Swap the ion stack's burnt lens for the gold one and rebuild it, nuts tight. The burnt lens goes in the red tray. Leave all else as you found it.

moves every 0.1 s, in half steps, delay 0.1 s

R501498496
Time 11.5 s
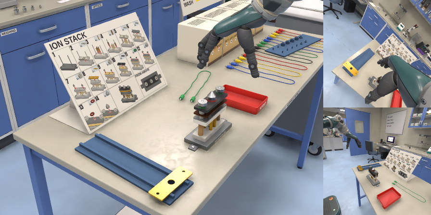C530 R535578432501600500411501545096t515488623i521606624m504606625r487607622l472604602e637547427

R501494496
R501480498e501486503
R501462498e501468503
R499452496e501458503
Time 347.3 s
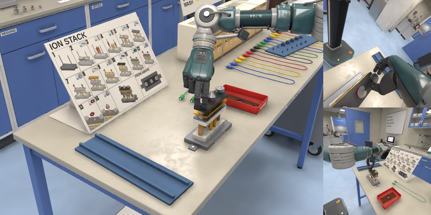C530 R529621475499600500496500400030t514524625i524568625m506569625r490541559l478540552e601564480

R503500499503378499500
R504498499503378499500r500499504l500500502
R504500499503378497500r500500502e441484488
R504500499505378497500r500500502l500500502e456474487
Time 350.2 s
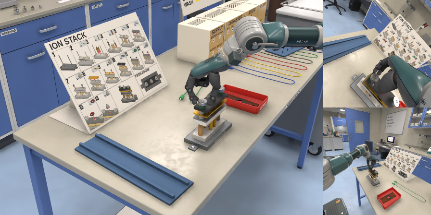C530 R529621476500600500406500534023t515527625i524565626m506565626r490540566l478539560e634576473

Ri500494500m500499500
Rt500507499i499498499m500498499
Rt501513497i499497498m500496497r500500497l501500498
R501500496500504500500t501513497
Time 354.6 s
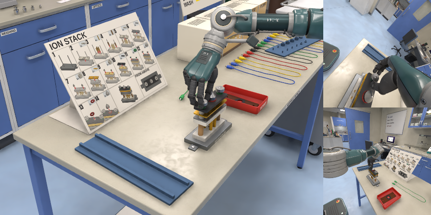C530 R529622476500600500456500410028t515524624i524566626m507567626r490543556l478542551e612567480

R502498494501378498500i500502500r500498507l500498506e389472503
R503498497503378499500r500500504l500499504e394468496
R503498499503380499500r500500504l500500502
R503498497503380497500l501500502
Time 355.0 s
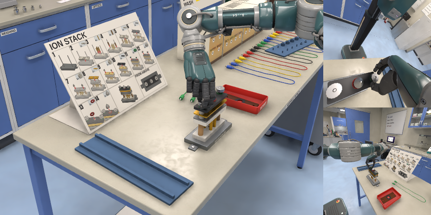C530 R529622475499600500541501409031t515524624i524569626m507569626r490541563l478539557e591561479

R505500497503380497500r500500502l501499502e441484488
R503500499503378497500l501499502e456476487
R503498499503378499500r500499501
R503498499503380499500r500499501e489482494
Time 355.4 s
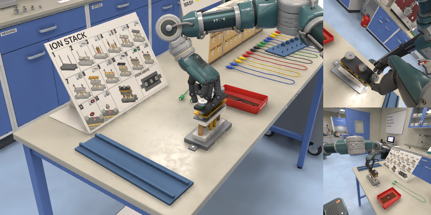C530 R529622476499600500597501474031t515524624i524569626m507569626r490541565l479539559e583558477

R503498499503380499500
R503498499503380499500
R501498498503382499500e542494506
R500498500503382499500
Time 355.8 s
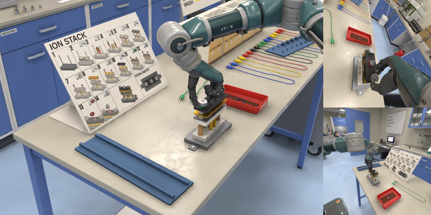C530 R529622476500600499582501558031t515524624i524569626m507569626r490540566l479539559e588555478

R499498497502380501500e580506508
R501500496502380501500
R501500496502380501500m500501500
R499500496502382501500
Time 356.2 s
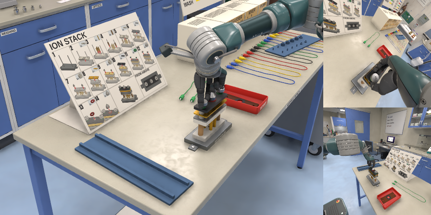C530 R529622476500600499507501600031t515524624i524569626m506569626r490540566l479539559e607559479

R499498497502384501500
R499498497502388501500
R501498498499396502500
R501498498499406502500
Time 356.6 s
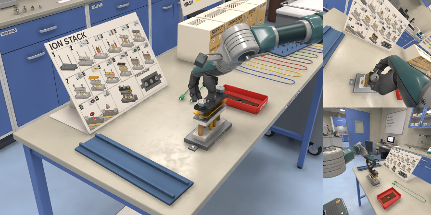C530 R529622476501600500431501572031t515524624i524569626m506569626r490540566l479539559e629572476

R501498498499436502500
hold
R501500498499496502500
R501500498499500502500
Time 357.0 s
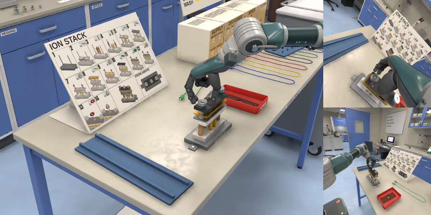C530 R529622476501600500409501542031t515524624i524569626m506569626r490540566l479539559e633576474

hold
R501498498
Rt500502500i500498500m500498500
Rt500506500i500494500m500494500
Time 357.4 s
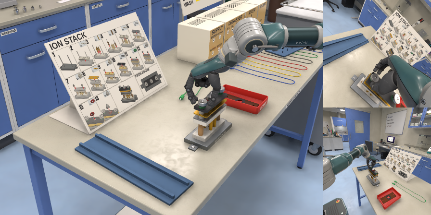C530 R529622476500600500409500542030t515524624i524569626m506569626r490540566l479539559e634576474

hold
Rt500501500i500494500m500494500
Rt500499500i500494500m500494500
Ri500494500m500499500
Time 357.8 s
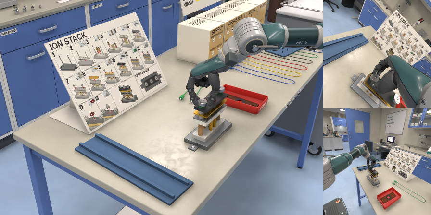C530 R529622476500600500409500542022t515526625i524562626m506563626r490540566l479539559e634576474

Rt500505499i499498499m500498499
Rt501515496i499496498m500495497r500500498l500501499
Rt501519495i499494497m499492496r500500497l500500497
Rr500500497l501500497
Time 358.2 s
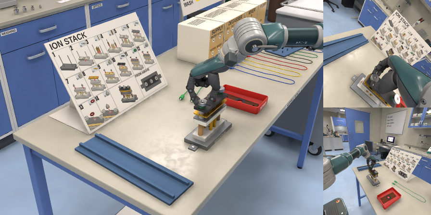C530 R529622476500600500409500542019t515528624i524561625m506562625r490540564l479539558e634576474

R501498498500502500500t501516496i498493498m499491497r500500497l501501497
R501498498500532500500r500500497l501501498
R503500499500568500500r500500497l500500498
R503500499500592500500i499492497r500500497l500500498
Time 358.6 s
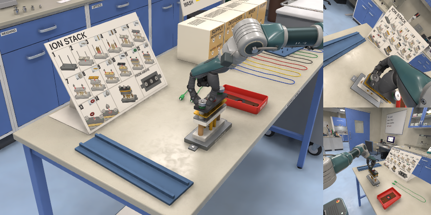C530 R529622476500600500421500562019t516528624i523561626m506562626r490540560l479540555e630574475

R503500499498604499500t500516495i499491497m500491496l500500498
R503500499498610499500t500518495i499490497m500490496r500501498l500501498
R503500499500614500500t501521493m500489495
R503500497501614498500t501522493i498490497r500501498l500501499e384454507
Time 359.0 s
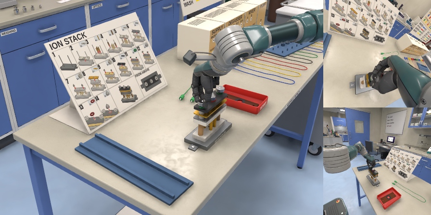C530 R529622476499600499488501599018t515528624i524560625m506562626r490541558l479540552e610564479

R503500497499614497500l500501499
R503500497498612499500r499501499e408470492
R504500495498612499500e420464486
R504500495500614500500e433472486
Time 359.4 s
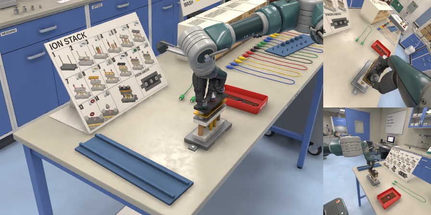C530 R529622476499600500565501576018t514528624i524560625m507562625r490542556l478541551e590556478

R504500495500614500500r500502499
R504500495498612499500e466506495
R502500494498612499500
R502498494497612501500
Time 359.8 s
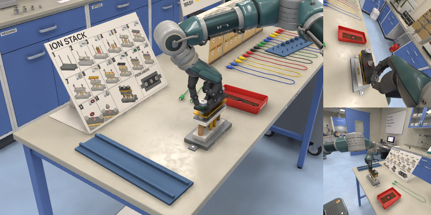C530 R529622476500600501600500503018t513528624i524560625m507562626r490543556l478541551e582556477

R502498494497612501500t505522493m499488495
R500500494499612502500e525516508
R500498494499614502500
R500498494499614502500t508522493
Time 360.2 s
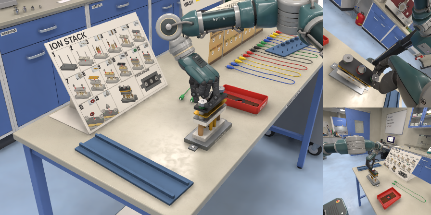C530 R529622476501600501570500429017t511529624i524559625m506562626r490543556l478541551e587559478

R499498496499612502500
R497498495499612502500
R497498495499614502500t510522493
R497498497499614502500
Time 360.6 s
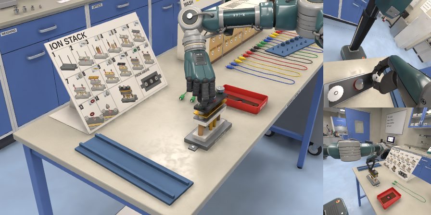C530 R530622475501600500496500400017t510529624i525559625m506562626r490543556l478541551e603564480

R497498497499614502500t512522493
R497498497499594502500
R497498497499550502500
R501498496t514522493i497489496
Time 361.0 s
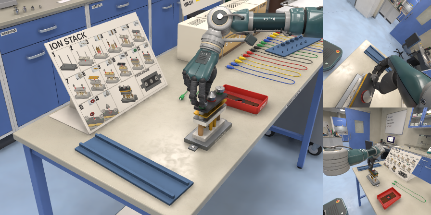C530 R529622476501600499438500421017t509529624i524560626m506561625r490543556l478541551e619569478

R502498494502502501500
Rt515523493
R504498495
Rt509513497i498494498m500495498
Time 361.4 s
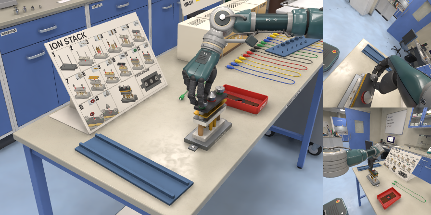C530 R528622476500600500437500422017t510529624i524560626m506560625r490543556l478541551e620569478

Rt501501500i500499500m500499500
Rt500499500i500501500m500501500
Rt501499500i500501500m500501500
Rt501499500i500502500m500502500
Rt501498500i500503500m500503500
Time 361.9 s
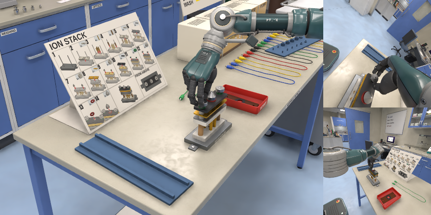C530 R529622475500600500437500422022t509526624i524562626m506562626r490543556l478541551e620569478

Rt503493500i500509500m500509500r500499502l500499502
Rt505490500i500512500m500511500r500498506l500498505
Rt504495500r500499504l500499504
Rt503499500r500497504
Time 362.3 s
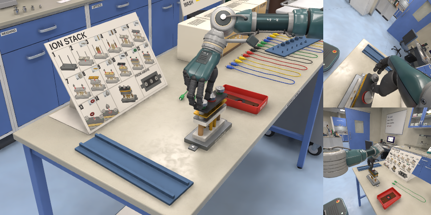C530 R529622475500600500438500422041t513517624i524574626m506573626r490541560l478540555e620569478

Rt502502500r500498504l501500502
Ri499500500
Rl500500502
Rr500500502l500500502
hold
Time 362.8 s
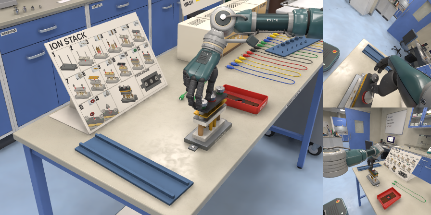C530 R529622475500600500438500422041t515519624i523575626m506574626r490539565l478540558e620569478

Rr500501501
R501486498l500499501
R501460496
R508438490500490500500
R520424479500470500500l501500500e492478499
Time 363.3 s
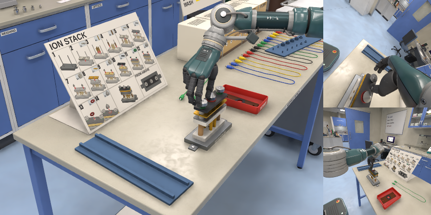C530 R529617475500600500438500421041t515519624i523575626m506574626r490540566l478539559e620568478

R532420469502446501500
R542420457503424499500
R543432455501420498500
R534448463501436498500
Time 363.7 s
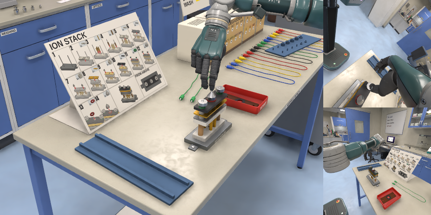C530 R536600469500600501477501403041t515519624i523575626m506574626r490540566l479539559e615562478

R524468474501458498500
R513486487499480497500
hold
hold
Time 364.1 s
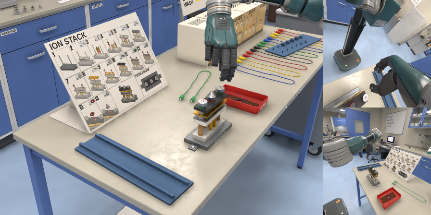C530 R540595465500600500502500400041t515519624i523575626m506574626r490540566l479539559e613561478

R501498496500500500500
hold
hold
R502498494
hold
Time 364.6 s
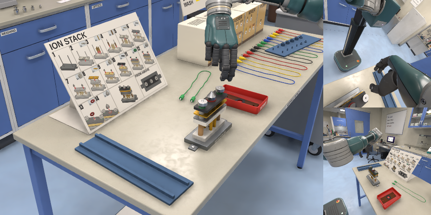C530 R540595465500600500502500400041t515519624i523575626m506574626r490540566l479539559e613561478

hold
hold
hold
hold
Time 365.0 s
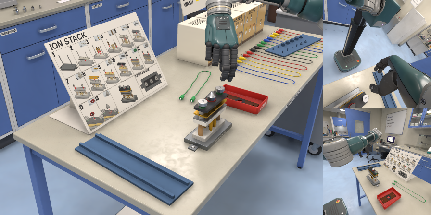C530 R540594464500600500502500400041t515519624i523575626m506574626r490540566l479539559e613561478

hold
hold
hold
hold
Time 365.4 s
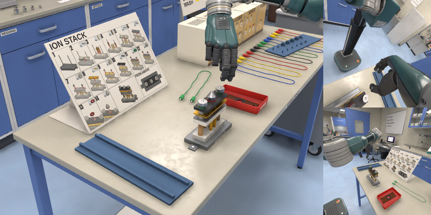C530 R540594464500600500502500400041t515519624i523575626m506574626r490540566l479539559e613561478

done
